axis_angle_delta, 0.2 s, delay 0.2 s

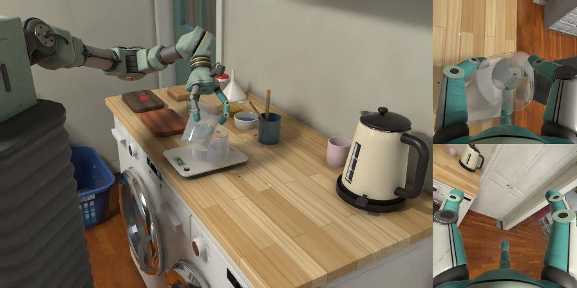R 303 -399 392, 87 46 -17, 49 -86 16, 142, tips 0 -82 147, 71 41 147, -71 41 147. L 458 351 162, 28 -59 -76, -22 -81 55, 76, tips 0 52 146, 35 -18 146, -41 -21 146. Camera 784 -641 624, -26 85 -45, 96 29 0

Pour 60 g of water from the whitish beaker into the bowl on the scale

right position: 0.0 0.0 0.0; rotation: -0.13 -0.55 -0.82 0.1
left position: -1.9 3.3 0.1; rotation: -0.70 0.43 0.56 7.6; gripper: 6.2; thumb: 0.0 -2.6 -0.5; index: -2.6 1.7 -1.0; middle: 3.1 2.4 -1.2
